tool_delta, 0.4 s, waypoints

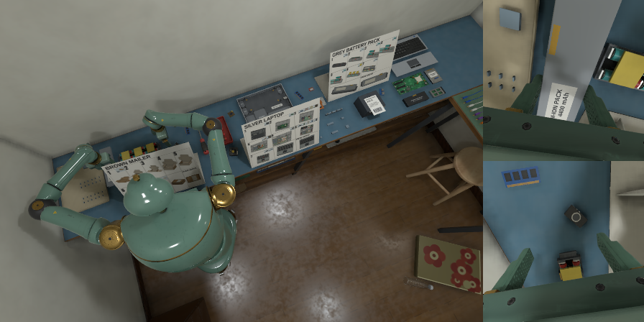R -443 1247 540, 0 100 0, 34 0 -94, 95. L -771 1300 388, 0 100 0, 93 0 36, 59. Base. Camera 1354, -2 95 30, 100 2 0

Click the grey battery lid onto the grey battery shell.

L532511486500500535490 B500500500
